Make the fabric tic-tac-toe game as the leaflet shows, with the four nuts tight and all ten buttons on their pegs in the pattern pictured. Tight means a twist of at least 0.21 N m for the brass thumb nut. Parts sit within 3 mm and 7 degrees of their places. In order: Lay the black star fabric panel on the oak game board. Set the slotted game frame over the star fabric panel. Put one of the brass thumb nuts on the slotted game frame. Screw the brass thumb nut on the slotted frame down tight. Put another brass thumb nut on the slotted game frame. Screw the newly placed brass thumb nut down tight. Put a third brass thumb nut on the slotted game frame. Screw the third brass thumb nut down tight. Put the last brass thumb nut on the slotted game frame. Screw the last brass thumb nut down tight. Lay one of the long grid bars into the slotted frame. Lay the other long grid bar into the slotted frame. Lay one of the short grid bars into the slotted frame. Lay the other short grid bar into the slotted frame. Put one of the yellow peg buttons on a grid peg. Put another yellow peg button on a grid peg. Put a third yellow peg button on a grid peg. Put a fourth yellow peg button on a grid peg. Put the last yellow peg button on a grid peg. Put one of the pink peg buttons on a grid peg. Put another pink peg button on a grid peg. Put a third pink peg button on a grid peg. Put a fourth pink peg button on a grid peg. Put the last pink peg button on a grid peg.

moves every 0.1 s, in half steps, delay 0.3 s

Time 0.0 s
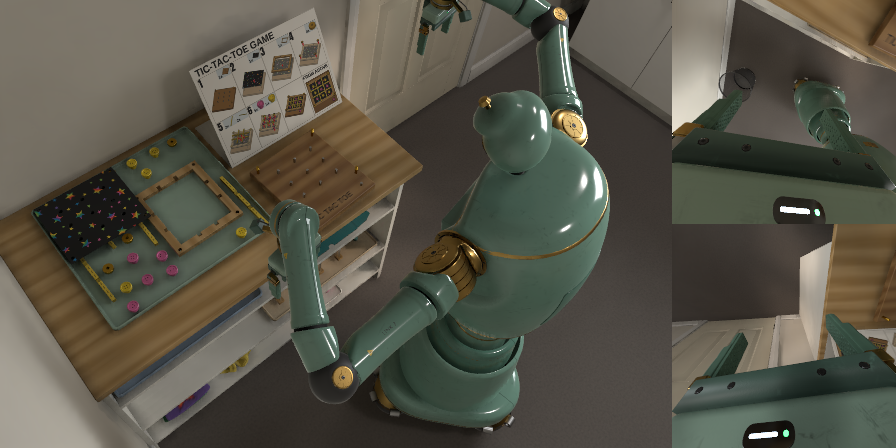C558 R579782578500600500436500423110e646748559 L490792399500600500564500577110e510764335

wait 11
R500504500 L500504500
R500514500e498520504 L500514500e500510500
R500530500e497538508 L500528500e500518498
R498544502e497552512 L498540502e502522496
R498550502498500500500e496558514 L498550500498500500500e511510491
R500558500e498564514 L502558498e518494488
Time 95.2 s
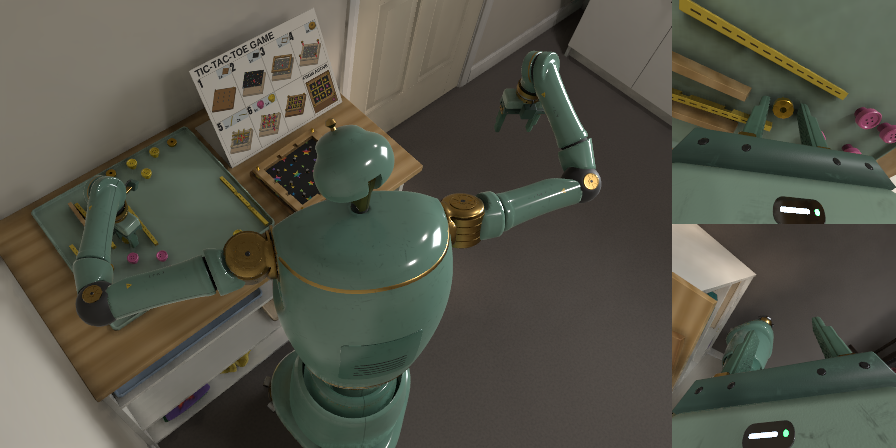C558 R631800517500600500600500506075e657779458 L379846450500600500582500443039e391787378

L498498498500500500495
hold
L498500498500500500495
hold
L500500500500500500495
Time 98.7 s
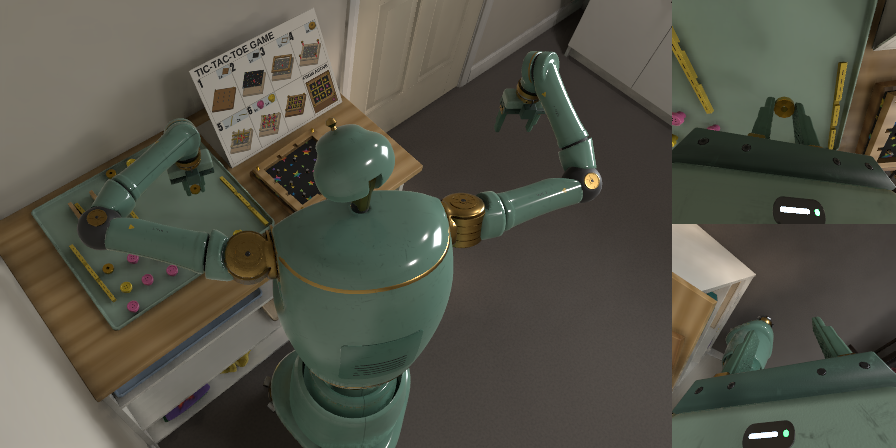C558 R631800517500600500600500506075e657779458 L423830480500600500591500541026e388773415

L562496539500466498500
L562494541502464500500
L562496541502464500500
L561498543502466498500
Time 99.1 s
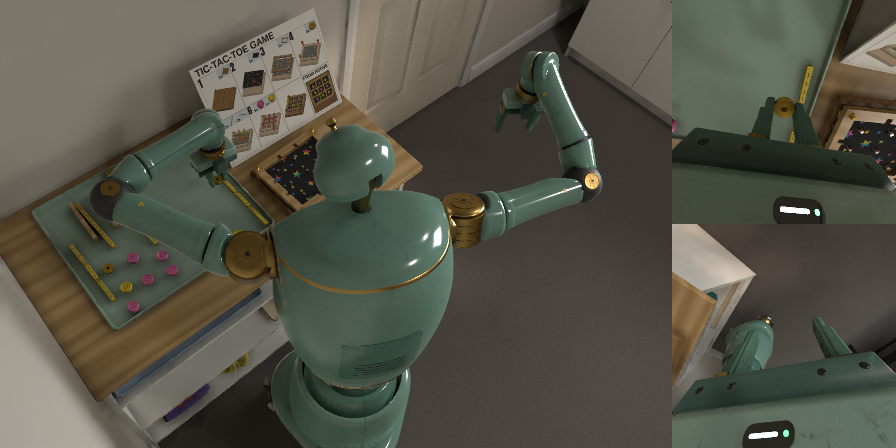C558 R631800517500600500600500506075e657779458 L437830489500600499577501563026e393768430

L560502541500468498500
L552502534500470500500
L543500527502474500500
L530500518502480500500
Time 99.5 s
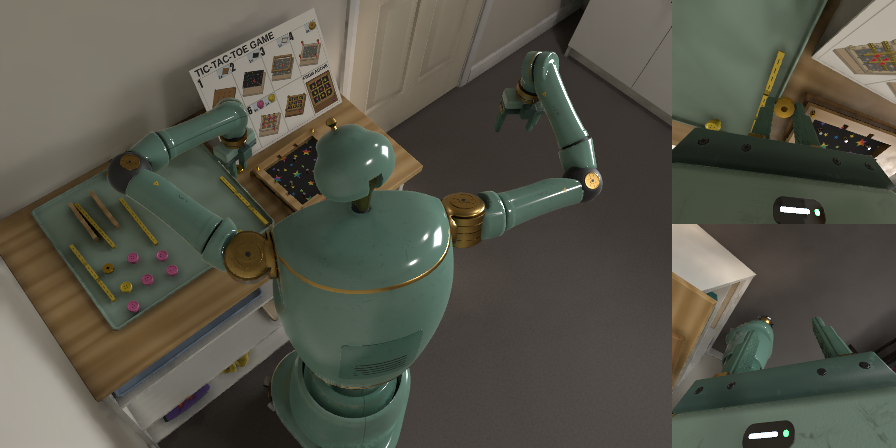C558 R631800517500600500600500506075e657778458 L450829498500600500558500581026e400763443

L521504511502486498500
L513508508
L509510505500498500500
L506510503
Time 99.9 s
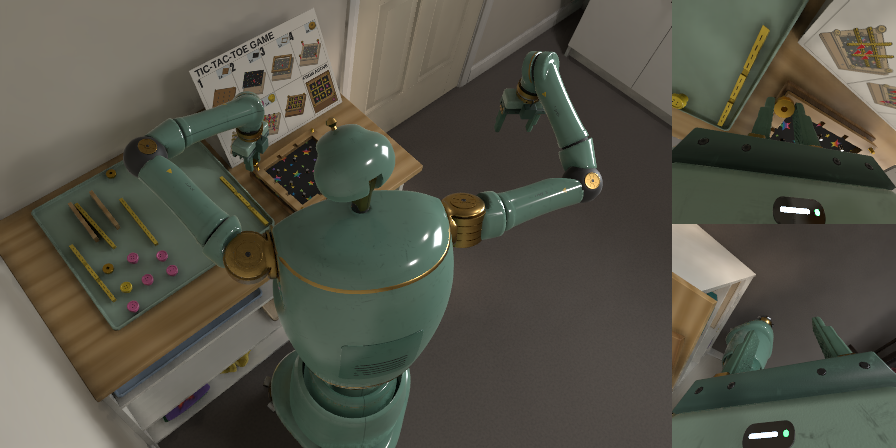C558 R631800517500600500600500506075e657778458 L458830503500600500543500590026e408761452

L502510500
hold
hold
hold
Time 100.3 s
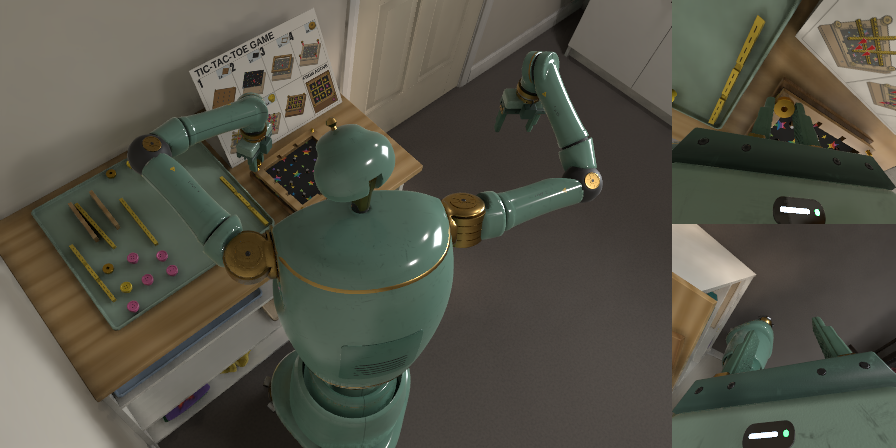C558 R632800517500600500600500506075e657778458 L460832504500600500541500591026e409762455

hold
hold
L502502500
L504504500
L504502500
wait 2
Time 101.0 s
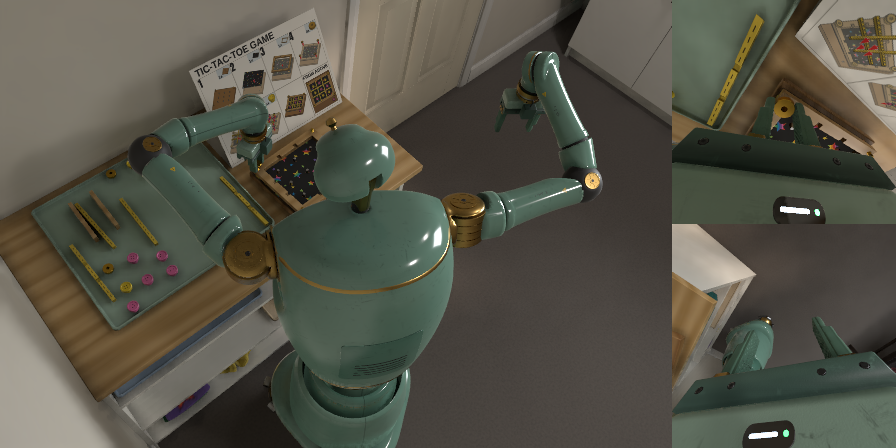C558 R631800517500600500600500506075e657778458 L460833504500600500542500591026e409762455

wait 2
L502500498
L502502498
L502504498
L502504498
hold
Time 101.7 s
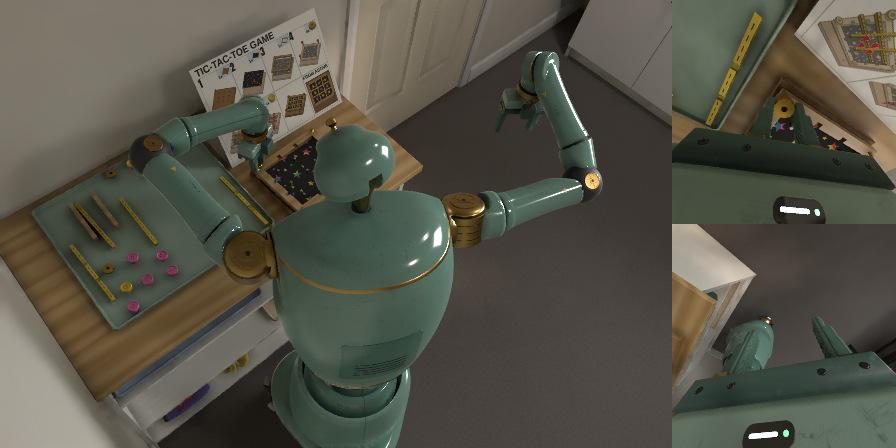C558 R631800517500600500600500506075e657778458 L460834505500600500542500591026e410762455

L502502500500500500505
L500502500
L500502500
L500498500
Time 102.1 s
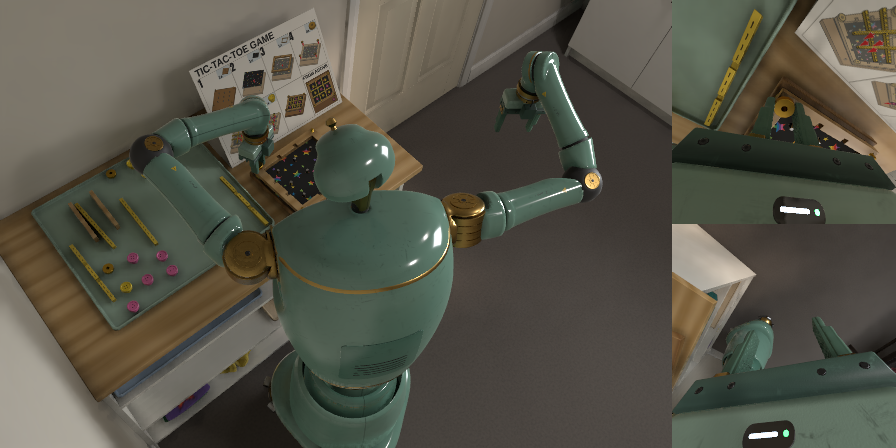C558 R631800517500600500600500506075e657778458 L461835504500600500542500591025e410763456

hold
hold
hold
hold
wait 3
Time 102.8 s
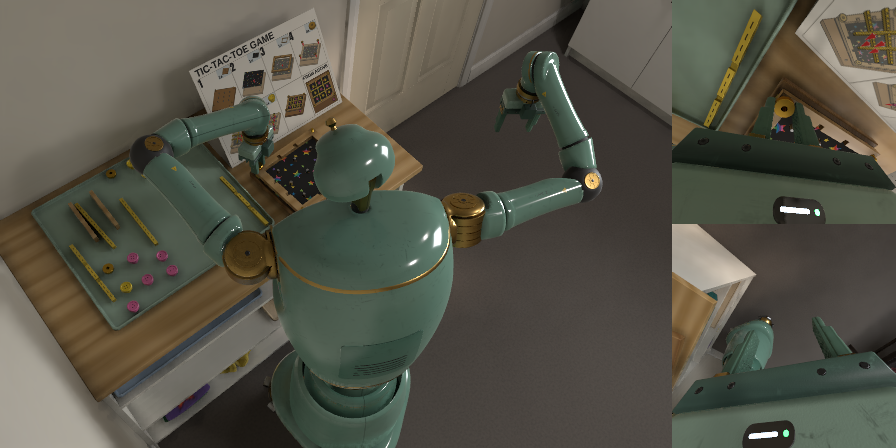C558 R631800517500600500600500506075e657778458 L461835505500600500542500591025e410763456

hold
L500498498
hold
L500500498500506500500
L500500498500520500500
L500500498500538500500
L500502498500556500500
